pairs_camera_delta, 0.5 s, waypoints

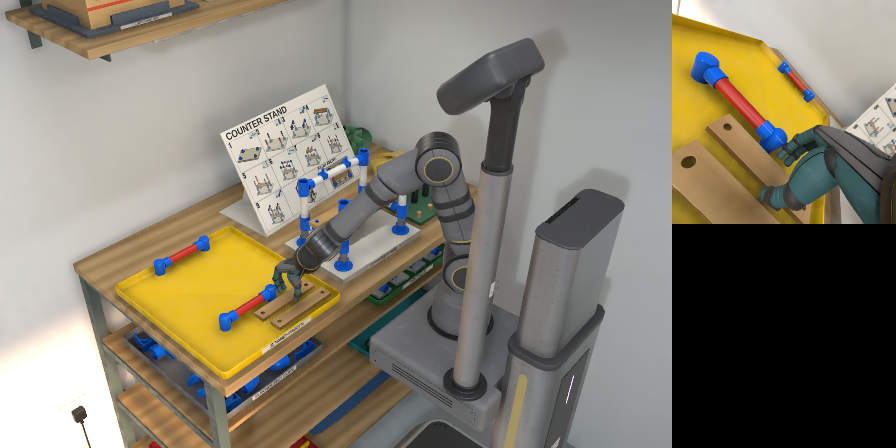R -113 162 1656, 0 83 56, -73 -39 57, 38, tips 13 14 105, 18 65 105, 4 65 105. Base. Camera 1097, 0 -82 -57

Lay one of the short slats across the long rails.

position x=+1 y=+7 z=+5 grip=-2 thumb thumb_x=+0 thumb_y=+3 thumb_z=+0 index index_x=+0 index_y=-3 index_z=+0 middle middle_x=+0 middle_y=-3 middle_z=+0 | base forward=+0 left=+0 turn_left=+0.0
